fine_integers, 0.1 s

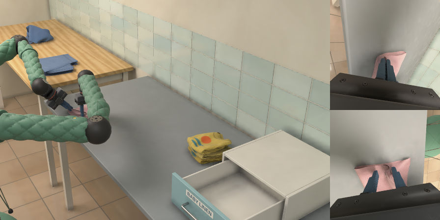R 665 -118 26, -4 6 -100, -100 7 5, 37. L 622 -4 27, 66 -11 -74, 74 -6 67, 2. Base. Camera -136 -1909 1020, 53 72 -45, 81 -59 1
66531,-11808,2632,-21347,22867,1145,3734,62192,-365,2672,18508,16731,5985,176,0,0,0

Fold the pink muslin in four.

66604,-11625,2553,-21742,23582,2641,3733,62182,-368,2681,18503,16722,5991,0,-5,-2,1
